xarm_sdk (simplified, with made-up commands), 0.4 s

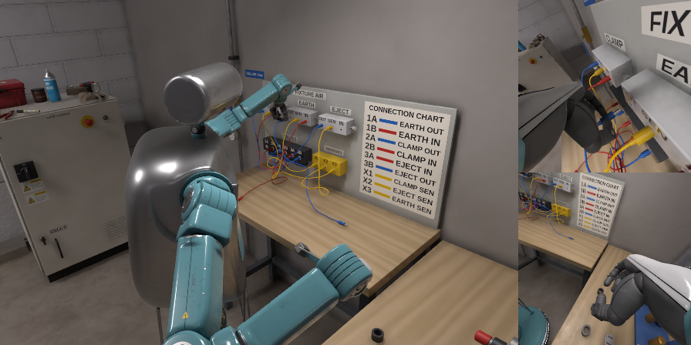R 312 -351 230, -18 39 -91, 91 42 0, 9, tips 18 30 106, 18 65 108, 6 43 74. L 458 656 313, 32 5 -95, 47 -88 11, 1, tips 19 -34 106, 19 -56 108, 6 -45 62. Base. Camera 54 -912 790, 16 90 -41, 98 -20 -6
right.set_servo_cartesian([311.7, -351.5, 230.1, 179.8, -25.1, 114.9])
right.set_gripper_position(82)
right.move_thumb(17.7, 29.8, 106.3)
right.move_index(17.9, 64.7, 108.1)
right.move_middle(6.0, 43.5, 73.7)
left.set_servo_cartesian([457.8, 655.5, 313.0, 173.5, -17.7, 30.1])
left.set_gripper_position(11)
left.move_thumb(18.5, -34.2, 106.4)
left.move_index(18.6, -56.1, 108.3)
left.move_middle(6.3, -44.9, 62.1)
base.move(0.0, 0.0, 0.0)

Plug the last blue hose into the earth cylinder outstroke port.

right.set_servo_cartesian([312.0, -351.5, 230.0, 179.8, -25.1, 114.9])
right.set_gripper_position(86)
right.move_thumb(17.8, 29.8, 106.3)
right.move_index(17.1, 65.2, 108.2)
right.move_middle(5.7, 43.8, 73.6)
left.set_servo_cartesian([474.5, 664.5, 312.6, 173.7, -15.9, 28.8])
left.set_gripper_position(0)
left.move_thumb(18.6, -39.3, 104.4)
left.move_index(19.6, -51.1, 105.3)
left.move_middle(6.3, -45.0, 62.0)
